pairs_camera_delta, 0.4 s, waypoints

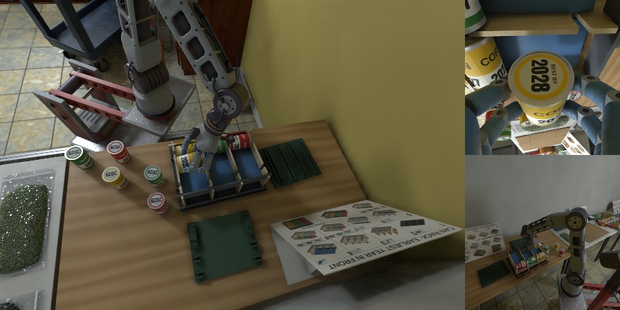R -132 19 669, -52 62 59, 30 78 -55, 44, tips 18 -30 146, 18 30 146, -18 30 146, -18 -30 146. Base. Camera 1561, 12 -46 -88

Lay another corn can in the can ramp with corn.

position x=+2 y=+1 z=+4 rotation rx=-0.1 ry=-0.4 rz=+0.4 grip=-15 thumb thumb_x=+0 thumb_y=+16 thumb_z=-4 index index_x=+0 index_y=-23 index_z=-7 middle middle_x=+0 middle_y=-23 middle_z=-7 ring ring_x=+0 ring_y=+21 ring_z=-6 | base forward=+0 left=+0 turn_left=+0.0
